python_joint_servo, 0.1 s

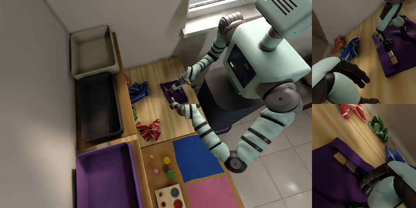R joints -3 13 -28 124 16 -89 53, 363 -133 13, 5 0 -100, 100 7 5, 24, tips 13 19 104, 17 56 105, 3 56 105. L joints 55 46 -64 114 70 -63 35, 414 36 98, 0 0 -100, -49 87 0, 30, tips 13 -18 105, 18 -60 106, 3 -61 105. Torso joints 273. Base. Camera 568 332 955, -4 -40 -92, -96 25 -7
right.servo_j([-0.055, 0.227, -0.490, 2.165, 0.273, -1.548, 0.926])
right.gripper.move(0.024)
right.move_thumb(0.013, 0.019, 0.104)
right.move_index(0.017, 0.056, 0.105)
right.move_middle(0.003, 0.056, 0.105)
left.servo_j([0.964, 0.796, -1.124, 1.991, 1.221, -1.108, 0.614])
left.gripper.move(0.030)
left.move_thumb(0.013, -0.018, 0.105)
left.move_index(0.018, -0.060, 0.106)
left.move_middle(0.003, -0.061, 0.105)
torso.move(0.273)
base.move(0.000, 0.000, 0.000)

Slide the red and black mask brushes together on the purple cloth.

right.servo_j([-0.050, 0.227, -0.489, 2.156, 0.272, -1.543, 0.926])
right.gripper.move(0.040)
right.move_thumb(0.013, 0.009, 0.105)
right.move_index(0.017, 0.063, 0.105)
right.move_middle(0.003, 0.066, 0.105)
